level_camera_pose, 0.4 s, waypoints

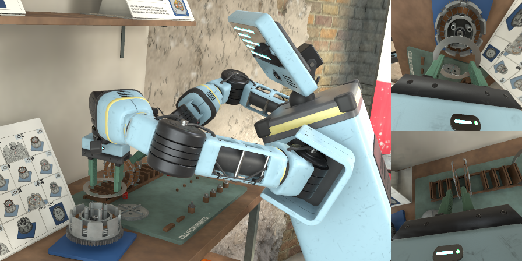R -143 470 1512, -64 71 30, 42 0 91, 21. L -189 452 1214, 1 99 11, -94 -3 33, 58. Base. Camera 602, 2 24 97, 100 -9 0
R464618628436571530542500591021 L453613553501599511406497533058 B500500500

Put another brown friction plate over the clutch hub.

R463619628436571530542500591021 L450619544500600501403500523064
